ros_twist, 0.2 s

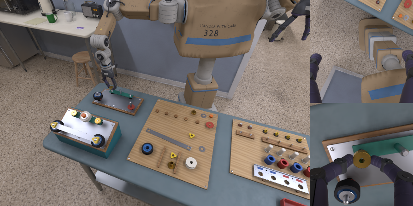R 48 -636 951, 0 0 -100, 64 76 0, 23, tips 0 -19 146, 0 20 146. L 282 200 1341, 0 0 -100, 0 -100 0, 126, tips 0 75 146, 0 -74 147. Base. Camera 915 -449 1653, -70 8 -71, 11 99 0

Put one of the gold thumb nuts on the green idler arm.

right_twist: {linear: {x: -0.005, y: -0.004, z: -0.004}, angular: {x: 0.00, y: 0.00, z: 0.00}}
right_gripper: {position: 0.008}
right_thumb: {thumb_x: 0.000, thumb_y: 0.000, thumb_z: 0.000}
right_index: {index_x: 0.000, index_y: 0.000, index_z: 0.000}
left_twist: {linear: {x: 0.000, y: 0.000, z: 0.000}, angular: {x: 0.00, y: 0.00, z: 0.00}}
left_gripper: {position: 0.126}
left_thumb: {thumb_x: 0.000, thumb_y: 0.000, thumb_z: 0.000}
left_index: {index_x: 0.000, index_y: 0.000, index_z: 0.000}
cmd_vel: {linear: {x: 0.000, y: 0.000}, angular: {z: 0.00}}
